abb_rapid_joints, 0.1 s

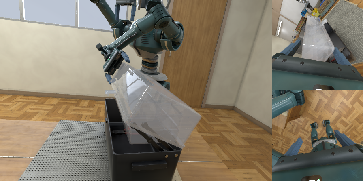R joints 132 13 -82 97 -47 100 -89, 289 12 505, 0 0 -100, 0 -100 0, 110. L joints 105 13 -134 94 -124 107 78, 547 253 260, 45 85 -27, 26 -42 -87, 110. Torso joints 416. Camera 1053 739 401, -76 -58 -29, -63 77 11
T_ROB_R: MoveAbsJ [131.7,13.4,-82.0,97.0,-46.9,100.0,-89.4], vmax, fine, tool0;
T_ROB_R: g_MoveTo 110.0;
T_ROB_L: MoveAbsJ [105.1,13.3,-134.3,93.5,-124.0,107.2,77.6], vmax, fine, tool0;
T_ROB_L: g_MoveTo 110.0;
Set_torso [415.6];

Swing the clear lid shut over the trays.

T_ROB_L: MoveAbsJ [104.7,12.7,-134.8,92.9,-124.4,106.5,76.1], vmax, fine, tool0;
